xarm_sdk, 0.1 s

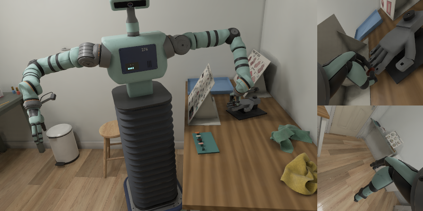R 284 -478 223, 0 0 -100, 100 0 0, 81, tips 13 -10 103, 18 89 104, 3 90 105. L 149 524 88, 0 0 -100, 100 1 0, 1, tips 15 -29 90, 16 -46 91, 5 -38 54. Base. Camera 1165 -184 676, -88 21 -42, 27 96 -8
right.set_servo_cartesian([283.8, -477.9, 222.7, 180.0, -0.1, 90.1])
right.set_gripper_position(850)
right.move_thumb(12.6, -10.3, 103.3)
right.move_index(17.8, 89.0, 104.3)
right.move_middle(3.4, 89.5, 105.3)
left.set_servo_cartesian([148.5, 524.3, 88.0, 179.8, -0.2, 90.8])
left.set_gripper_position(6)
left.move_thumb(15.1, -28.7, 89.7)
left.move_index(16.3, -46.1, 91.0)
left.move_middle(5.2, -37.6, 54.4)
base.move(0.0, 0.0, 0.0)

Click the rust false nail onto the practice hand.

right.set_servo_cartesian([284.4, -477.6, 222.7, 180.0, -0.1, 90.1])
right.move_thumb(12.6, -10.2, 103.3)
right.move_middle(3.4, 89.4, 105.3)
left.set_servo_cartesian([139.1, 527.8, 78.8, 180.0, -0.3, 90.8])
left.set_gripper_position(0)
left.move_thumb(14.7, -31.2, 88.6)
left.move_index(16.6, -43.7, 89.8)
base.move(0.0, -0.1, 0.0)
